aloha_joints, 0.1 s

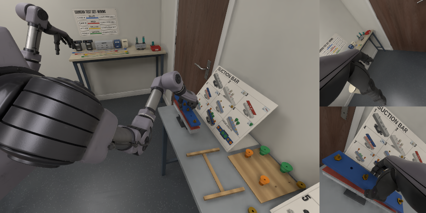R joints 31 -3 80 -32 -86 51, 609 -325 110, 2 2 -100, 58 -81 0, 44, tips 15 17 124, 23 75 125, 5 75 126, -12 43 55, -28 40 51. L joints 48 28 98 29 -108 4, 592 425 346, 0 0 -100, -100 0 0, 96, tips 15 12 123, 26 -105 124, 5 -106 125, -16 -106 122, -40 -102 103. Torso joints 516. Base. Camera -51 -409 623, 74 27 -62, 35 -94 1
[0.845, 0.487, 1.711, 0.505, -1.893, 0.069, 1.00, 0.015, 0.012, 0.123, 0.026, -0.105, 0.124, 0.005, -0.106, 0.125, -0.016, -0.106, 0.122, -0.040, -0.102, 0.103, 0.534, -0.060, 1.389, -0.559, -1.504, 0.896, 0.46, 0.015, 0.017, 0.124, 0.023, 0.075, 0.125, 0.005, 0.075, 0.126, -0.012, 0.043, 0.055, -0.028, 0.040, 0.051, 0.516, 0.000, 0.000, 0.000]

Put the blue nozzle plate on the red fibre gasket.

[0.845, 0.486, 1.711, 0.504, -1.893, 0.069, 1.00, 0.015, 0.012, 0.123, 0.026, -0.105, 0.124, 0.005, -0.106, 0.125, -0.016, -0.106, 0.122, -0.040, -0.102, 0.103, 0.529, -0.059, 1.385, -0.559, -1.496, 0.901, 0.30, 0.018, 0.050, 0.114, 0.022, 0.058, 0.122, 0.005, 0.058, 0.120, -0.012, 0.044, 0.055, -0.027, 0.040, 0.051, 0.516, 0.000, 0.000, 0.000]
